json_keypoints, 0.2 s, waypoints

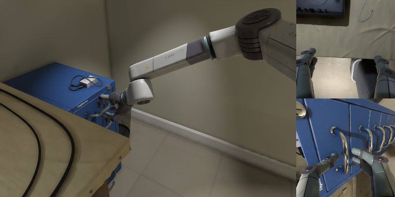R 837 -451 551, 79 0 -62, -62 0 -79, 28, tips 0 -24 145, 12 21 147, -12 21 147. L 566 362 822, 0 0 -100, 0 -100 0, 126, tips 0 75 145, 12 -74 147, -12 -74 147. Camera 366 40 1043, 39 -74 -55, -87 -49 3
{"right": {"points": [742.6, -450.7, 625.5, 851.8, -450.7, 570.2, 822.4, -450.8, 532.7], "thumb": [0.0, -23.5, 145.2], "index": [11.5, 21.2, 146.6], "middle": [-11.5, 21.2, 146.6]}, "left": {"points": [566.7, 362.3, 942.2, 566.4, 289.3, 822.1, 566.5, 435.4, 822.2], "thumb": [0.0, 75.2, 145.4], "index": [11.5, -74.1, 146.5], "middle": [-11.5, -74.1, 146.5]}}

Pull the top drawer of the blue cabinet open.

{"right": {"points": [742.5, -450.8, 625.6, 849.3, -450.9, 567.4, 824.6, -450.9, 535.8], "thumb": [0.0, -19.6, 145.2], "index": [11.5, 16.3, 146.6], "middle": [-11.5, 16.3, 146.6]}, "left": {"points": [566.8, 362.2, 942.1, 566.6, 289.1, 822.1, 566.7, 435.2, 822.2]}}
